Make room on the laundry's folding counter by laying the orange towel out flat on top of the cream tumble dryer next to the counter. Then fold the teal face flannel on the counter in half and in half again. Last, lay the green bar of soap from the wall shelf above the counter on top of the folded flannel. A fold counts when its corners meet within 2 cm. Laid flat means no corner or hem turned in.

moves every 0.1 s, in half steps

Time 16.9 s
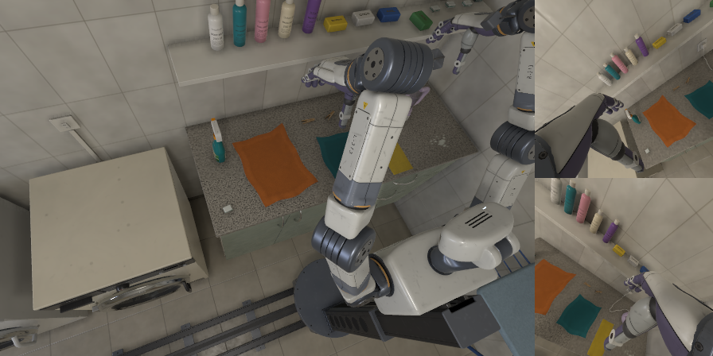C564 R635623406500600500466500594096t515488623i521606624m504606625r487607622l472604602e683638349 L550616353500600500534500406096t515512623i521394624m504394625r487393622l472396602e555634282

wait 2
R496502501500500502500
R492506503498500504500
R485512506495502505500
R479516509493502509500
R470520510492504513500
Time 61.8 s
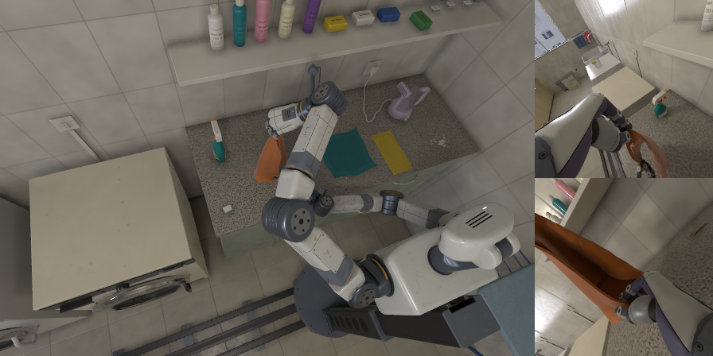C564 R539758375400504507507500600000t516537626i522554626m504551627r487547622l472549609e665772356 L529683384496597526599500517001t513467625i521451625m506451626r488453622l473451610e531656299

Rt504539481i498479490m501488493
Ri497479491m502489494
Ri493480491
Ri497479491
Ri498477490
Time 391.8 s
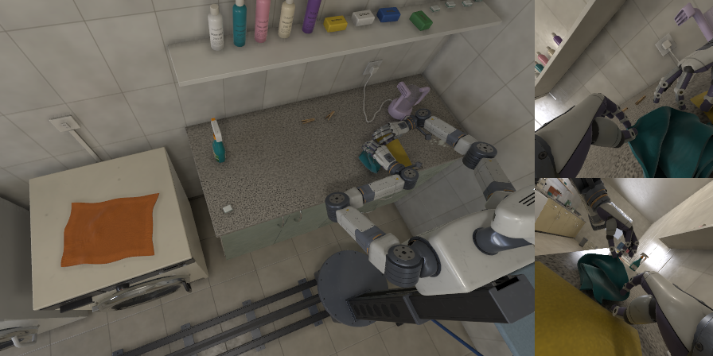C564 R681792446448583479423444469053t525537625i521578626m504632618r485627612l469606601e753737398 L654775418472583548542556428022t525465626i521449623m504407626r488406622l472405607e602761345

Rm500505498r500504498
R496502499l499504497
R490506499r500503499
R484510498
R480510495l499504497
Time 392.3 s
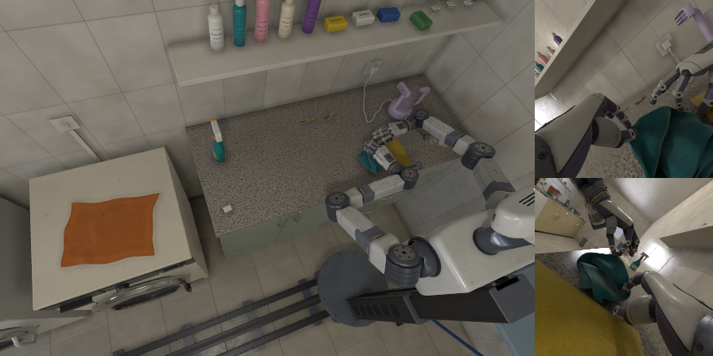C564 R679793445448583479423444469054t525538625i521578626m504636616r485632610l469607601e752738398 L654775418472583548542556428022t525465626i521449623m504407626r488406622l472405607e602761345

R480510495
R481508493
R481506492l499504497
R481502490
R481500490t499500500l499504497
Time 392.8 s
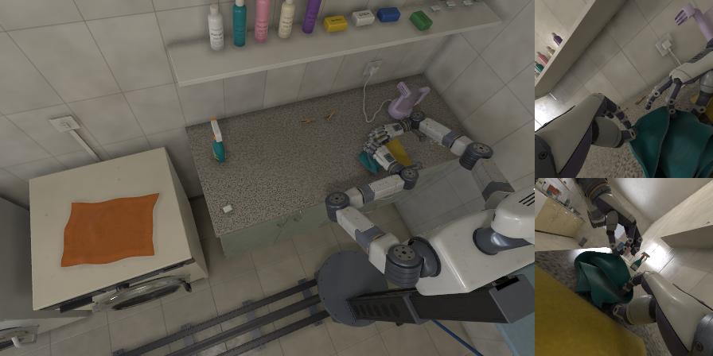C564 R674794443448583479423444469054t525538625i521578626m504636616r485632610l468610599e750739398 L654775418472583549542556428022t525465626i521449623m504407626r488406622l472405607e602761345

R483496490t499500499l499504497
R487496492
R493496495l499504497
Rt500499501l499504497
Rl499503497
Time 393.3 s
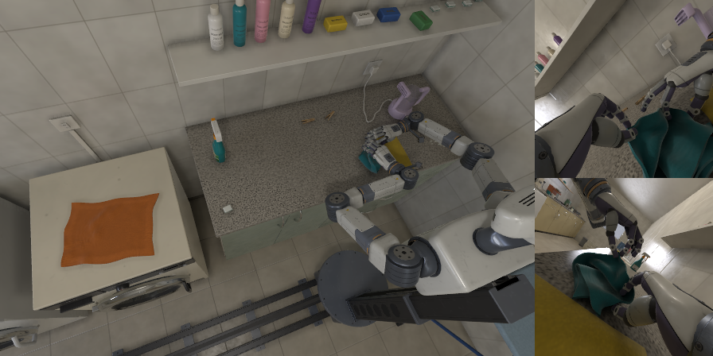C564 R672793442448583479423444469054t524538625i521578626m504636616r485632610l467615594e751738398 L654775418472583548542556428022t525465626i521449623m504407626r488406622l472405607e602761345

Rl499502498
Ri500493500
Ri501494501
Ri501490499
Ri500489499
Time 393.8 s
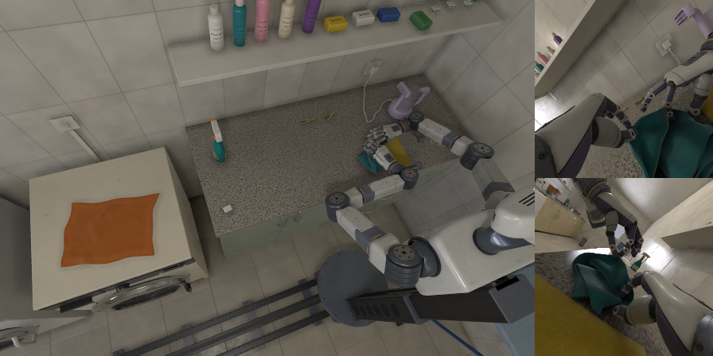C564 R672793442448583479423444469051t524537625i522569626m504636616r485632610l466616593e751738398 L654775418472583548542556428022t525465626i521449623m504407626r488406622l472405607e602761345

Ri500488498
Ri499490498
Ri499490498
Ri499490497
Ri499490497
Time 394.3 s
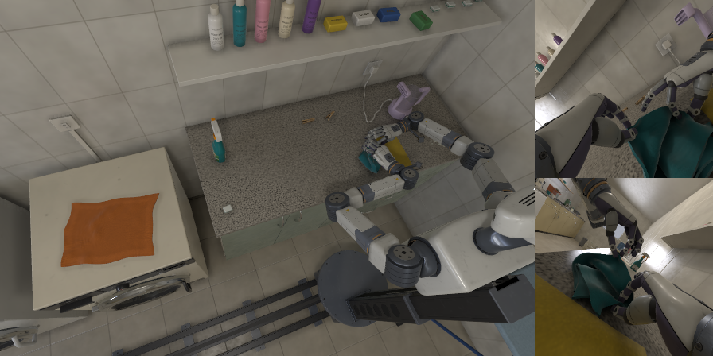C564 R672793442448583479423444469044t525537625i521554623m504636616r485632610l466616593e751738398 L654775418472583548542556428022t525465626i521449623m504407626r488406622l472405607e602761345

Ri499490496
hold
Rt501503499
hold
Rt501503499
R498492498t501502499 L504498499
R495478491 L511496493e505496507
R492464485t501504498i500495498 L518492488
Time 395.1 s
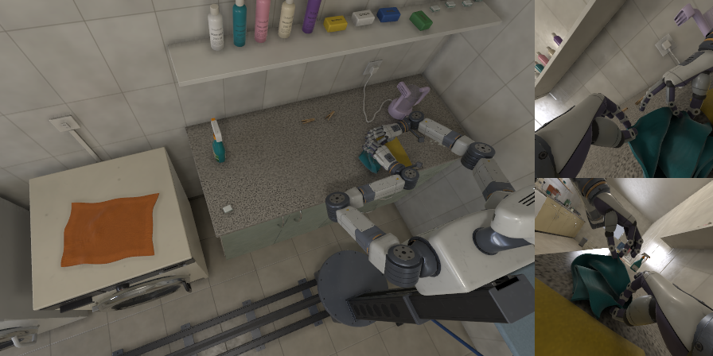C564 R672793442448583479423444469045t525533626i520550621m504636616r485632610l466616593e752737398 L655775418472583548542556428022t525465626i521449623m504407626r488406622l472405607e602761345

R493460479t500506498 L520490482
R493460477500502500500t500505499 L521490480
R491462477 L521490478
R489460476500504502500 L521490478
R487462474e529474498 L521490477
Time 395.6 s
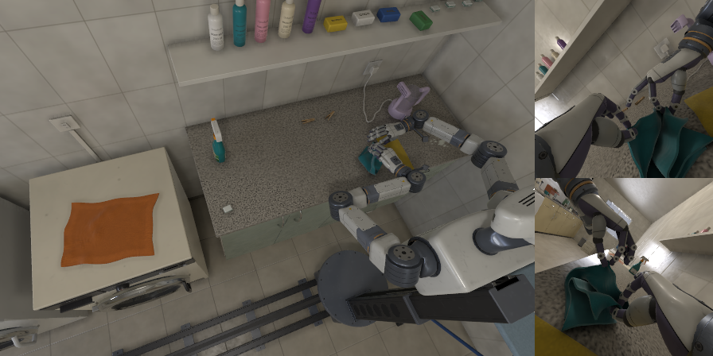C564 R669782436448583480422444470045t525533626i521549621m504636616r485632610l466616593e760733397 L660772413472583549541556428022t525465626i521449623m504407626r488406622l472405607e605761346

R487464474500504500500e529474496 L521492475
R485464472500504500500 L519492474
R485466472500504500500 L515492476
R484468470500504502500 L513492475
R483470472500504500500 L511494477
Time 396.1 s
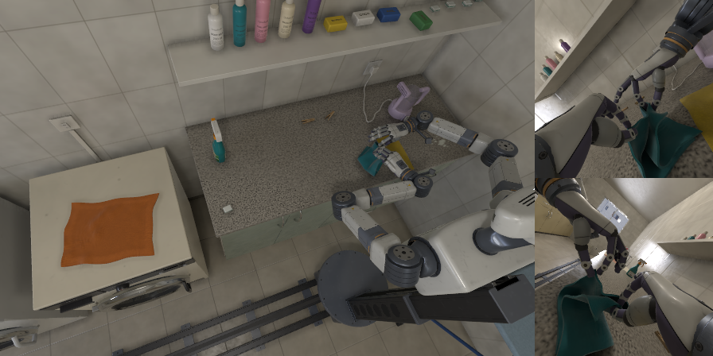C564 R666774430447583482422444473045t525533626i521549621m504636616r485632610l466616593e767728396 L664770407472583549542556428022t525465626i521449623m504407626r488406622l472405607e609762347

R483472472500504500500 L511494477e516524484
R487478478 L506496483e517530480
R492488487 Le512524483
hold
hold
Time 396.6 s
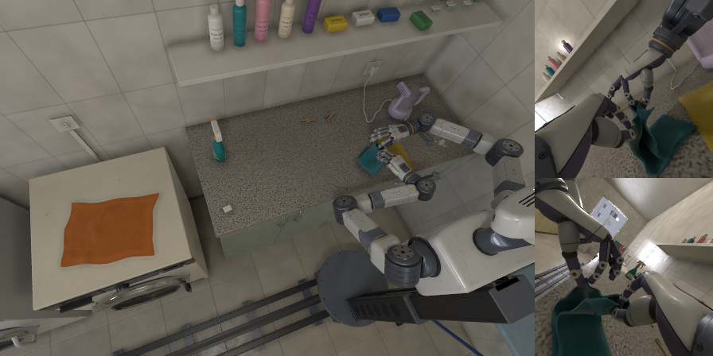C564 R663770425447583483421444474045t525533626i521549621m504636616r485632610l466616593e769725395 L665769404472583548542556428022t525465626i521449623m504407626r488406622l472405607e611766344

hold
hold
hold
R490498487 L490502487
R479496473 L479506475e485522476
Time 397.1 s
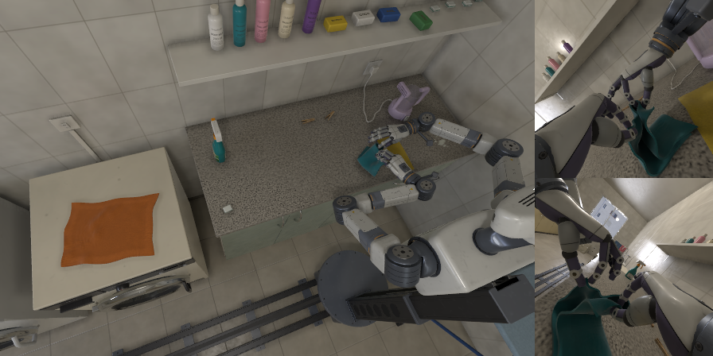C564 R663770425447583483421444474045t525533626i521549621m504636616r485632610l466616593e769725395 L665769403472583549542556428022t525465626i521449623m504407626r488406622l472405607e611767343

R470496464 L472510466e481530463
R469498462 L470510466e479530461
R469502462 L470512466e476524465
R468506464 L472516468e479530459
R470508464 L474520468e484534452
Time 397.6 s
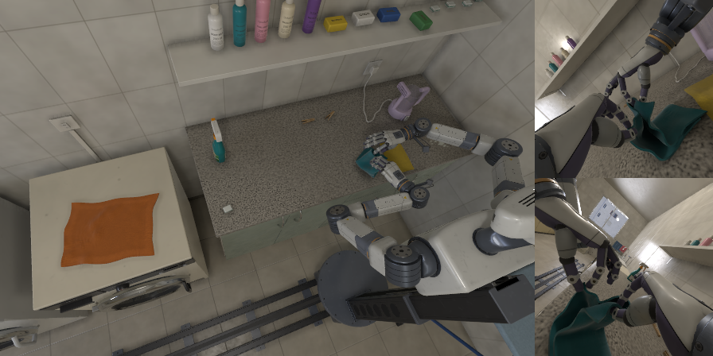C564 R656770416447583483421444474045t525533626i521549621m504636616r485632610l466616593e768725396 L658772395473583549541556428022t525465626i521449623m504407626r488406622l472405607e605773335

R470512464 L474522470e487538444
R470516464 L474524470e488538440
R470518464 L473524472e488536438
R472518466 L475524473e492534438
R476516471 L479522477e493530441
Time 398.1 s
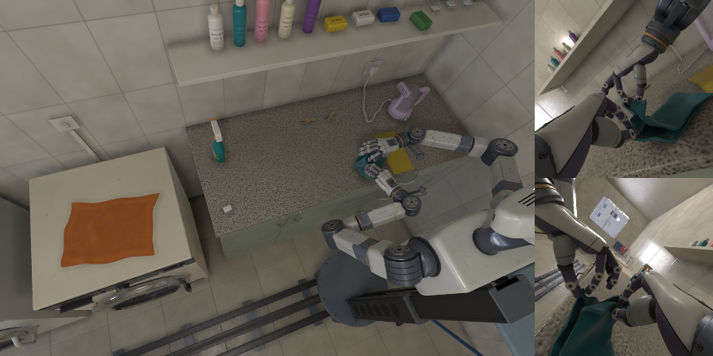C564 R649773408447583483421444474045t525533626i521549621m504636616r485632610l466616593e765727397 L652777389473583548541556428022t525465626i521449623m504407626r488406622l472405607e603782321

R484510482 L486514484e497520461
Le498508484
hold
hold
hold
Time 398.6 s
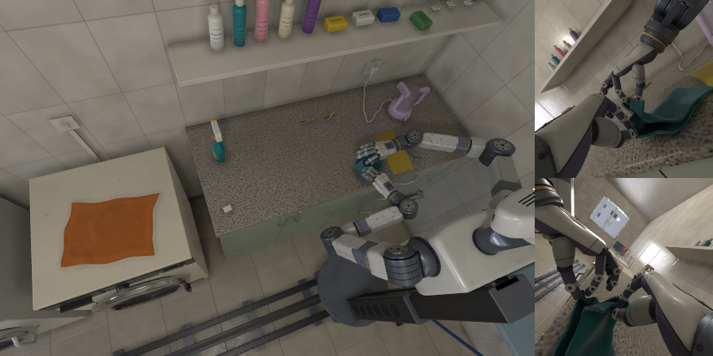C564 R647775406447583483421444474045t525533626i521549621m504636616r485632610l466616593e764728397 L650779387472583549541556428022t525465626i521449623m504407626r488406622l472405607e602784316

hold
hold
R509494509 L509492509e520506499
R518488518 L518482518e538510501
R525484525 L525474523e545508512
R527486526 L525474525
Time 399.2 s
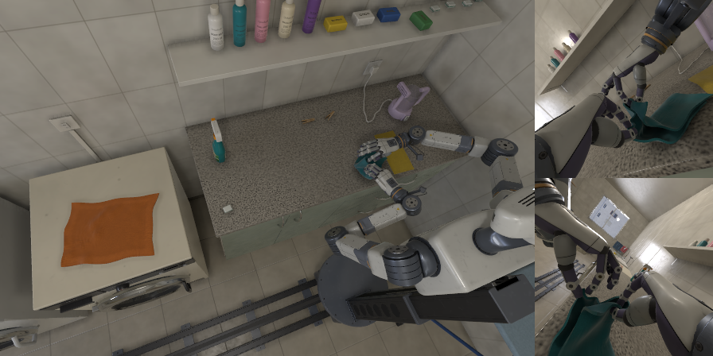C564 R649773408447583483421444474045t525533626i521549621m504636616r485632610l466616593e766727396 L653777389472583548542556428022t525465626i521449623m504407626r488406622l472405607e608786316

R525488525 L525476525
R527490528 L525478527
R526496530 L527480528
R530500530 L529484528
R528502530 L527488528
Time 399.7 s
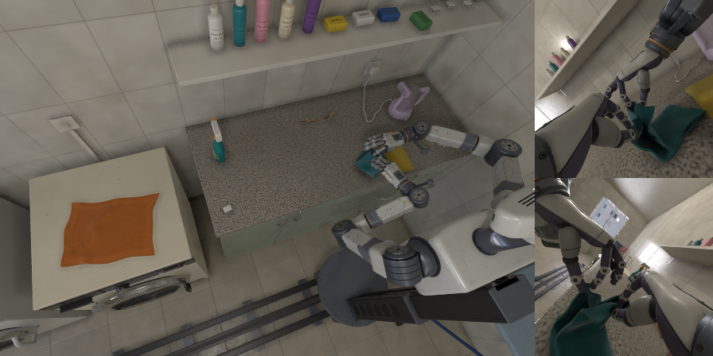C564 R656771416447583483421444474045t525533626i521549621m504636616r485632610l466616593e769726395 L660771396472583548542556428022t525465626i521449623m504407626r488406622l472405607e615784323

R527502528 L523492523
R516502518 L514494516
hold
hold
hold
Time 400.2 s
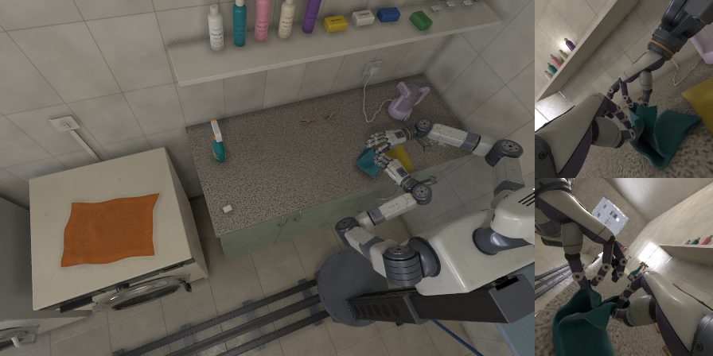C564 R659772419447583483421444474045t525533626i521549621m504636616r485632610l466616593e770726395 L662770399472583548542556428022t525465626i521449623m504407626r488406622l472405607e619783326

R500500500
hold
R502500502 L502500500
R509504509 L507500507e498490514
R516510516500498500500 L512500516e499484524
R523514521500496500500 L515500522e500480528
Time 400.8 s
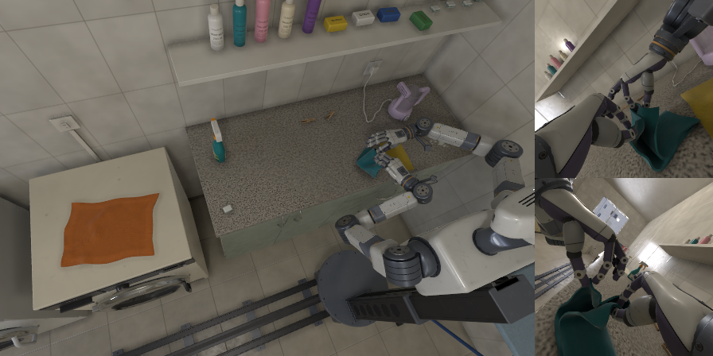C564 R661773420447583482421444473045t525533626i521549621m504636616r485632610l466616593e770727395 L663770401472583549542556428022t525465626i521449623m504407626r488406622l472405607e619781328

R523516523500496500500 L517502522e505482527
R521516523500496500500 L516502520e503482525
R522520521500496500500 L514502520e503482525
R520522519500496500500 L514504520e501484522
R520524517500496500500 L514504520e501484522
